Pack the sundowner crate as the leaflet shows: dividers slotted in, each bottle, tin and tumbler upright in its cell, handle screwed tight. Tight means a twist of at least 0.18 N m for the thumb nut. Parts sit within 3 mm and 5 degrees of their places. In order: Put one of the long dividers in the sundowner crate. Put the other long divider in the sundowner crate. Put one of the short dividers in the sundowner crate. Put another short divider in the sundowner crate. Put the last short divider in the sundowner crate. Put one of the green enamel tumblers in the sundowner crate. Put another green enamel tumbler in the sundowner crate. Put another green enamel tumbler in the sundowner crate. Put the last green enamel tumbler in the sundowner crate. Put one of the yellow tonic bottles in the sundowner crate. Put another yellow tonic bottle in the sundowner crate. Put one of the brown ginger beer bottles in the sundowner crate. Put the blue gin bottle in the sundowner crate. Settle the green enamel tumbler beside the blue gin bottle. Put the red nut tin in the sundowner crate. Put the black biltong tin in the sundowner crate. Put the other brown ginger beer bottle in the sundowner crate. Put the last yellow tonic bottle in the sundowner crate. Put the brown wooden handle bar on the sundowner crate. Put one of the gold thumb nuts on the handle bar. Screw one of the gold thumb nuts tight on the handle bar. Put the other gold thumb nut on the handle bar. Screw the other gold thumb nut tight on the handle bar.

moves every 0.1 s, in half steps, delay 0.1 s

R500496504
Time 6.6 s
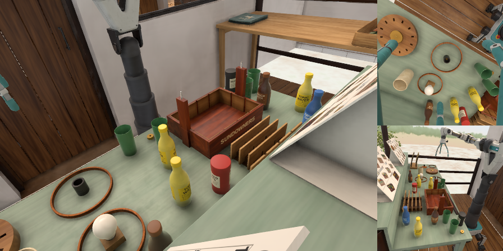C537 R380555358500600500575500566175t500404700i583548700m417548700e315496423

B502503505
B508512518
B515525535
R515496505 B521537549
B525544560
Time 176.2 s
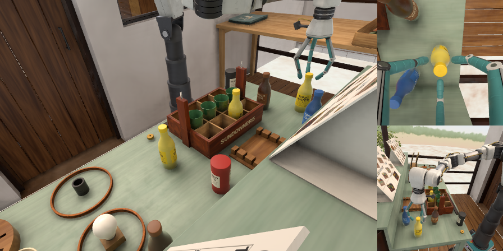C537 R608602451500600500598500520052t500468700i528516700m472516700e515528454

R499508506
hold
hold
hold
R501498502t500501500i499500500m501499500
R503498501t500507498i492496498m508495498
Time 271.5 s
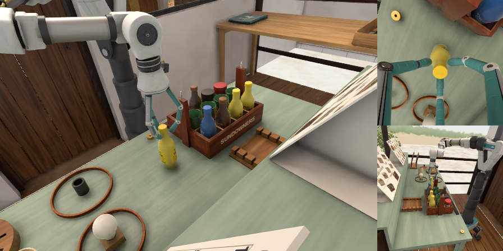C537 R471604383500600500566500425037t500475699i521512699m479512699e383515368

Rt500504500i496498500m504498500
Rt500505500i496497500m505497500
Rt500505500i496497500
Rt500505500i496497500m504498500
Rt500505500i499500500m505497500
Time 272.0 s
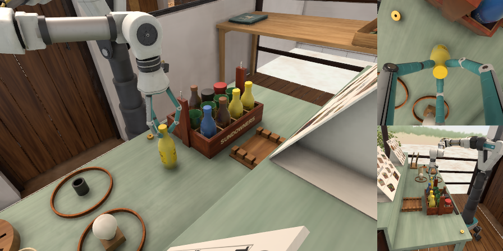C537 R471604383500600500566500425022t500482700i515509700m485509700e383515368

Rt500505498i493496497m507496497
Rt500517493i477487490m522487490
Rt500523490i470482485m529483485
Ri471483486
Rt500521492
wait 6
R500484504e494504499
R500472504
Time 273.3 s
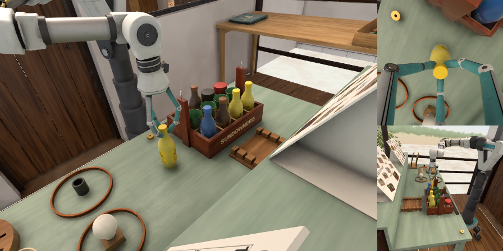C537 R471604384500600500566500425018t500486698i514508699m487508699e383515368

R500454504t500522491i469483485m530482485
R500440504t500520492i471484486m528483486
R501430509t500524491i467482484m532481484
R499428514t500526489i462482481m536478480
R496428528t500528488i457483478m540475477
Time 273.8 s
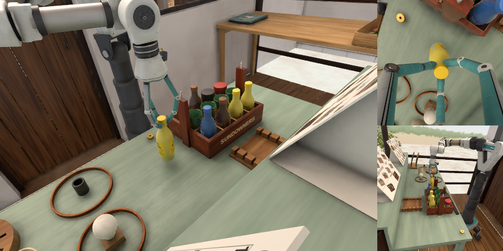C537 R471594384500600500566500425016t500488697i515502698m487510699e382514367

R491434546t500523490i457493480m541470475
R487442562t500519492i466490483m525479484
R483450572t500518493i465492484m515481490
R485452575t500490507i499512506m484499510
R486456577t500486510i506516510m478500513
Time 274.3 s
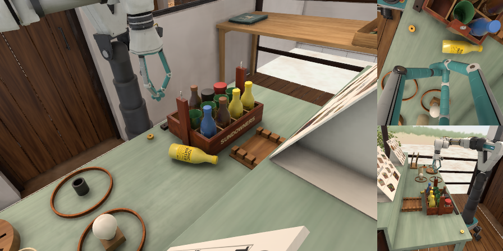C537 R469581395500600499566499425017t500509690i496485689m520501687e383511367

R493464577t500488508
R503476578t500493503i497512502m487497505
R514486576t500501500i488507498m495492501e547500500
R522492574t500506497i481503494m501488497
R530494568t500511495i476500490m506485493
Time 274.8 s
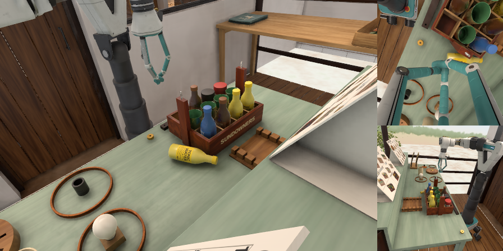C537 R469575411500600499566499425010t500505696i501487696m516502693e390510366

R536498562t500501500i490507498m494493501
R541500555t500501500i488506498m495492501
R541504552t500502499i487506497m496491500
R540506546t500496502i495511501m488495504
R535512542t500494503i499512502m485497505
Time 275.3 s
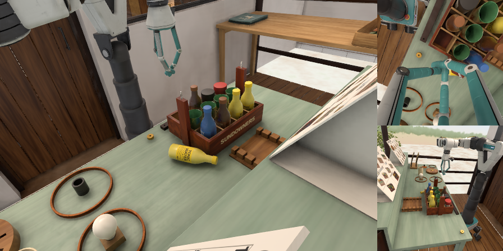C537 R477575423500600499566500425011t500506695i500487696m517502693e406512368

R526516531t500496502i496511501m488496504
R514520522t500491503i501514503m482499506
R507520512e500506500
R502518508
Rt500496502i496511501m488496504
